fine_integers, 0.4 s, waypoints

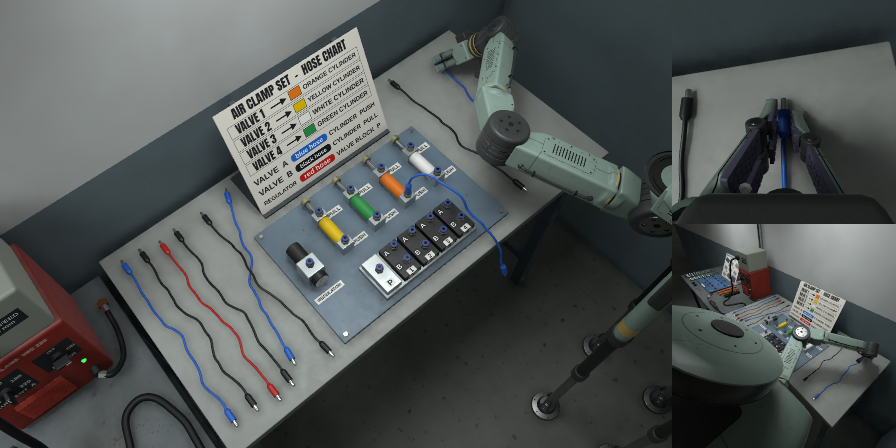R 925 -120 875, 63 10 -77, -11 -97 -22, 13. Base. Camera 161 948 2236, 38 -31 -87, -69 -72 -5
92542,-11961,87528,-27862,2723,-9790,1348,0,0,0

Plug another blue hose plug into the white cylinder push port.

85375,-8314,101865,-25152,7203,-7483,0,-5,12,1
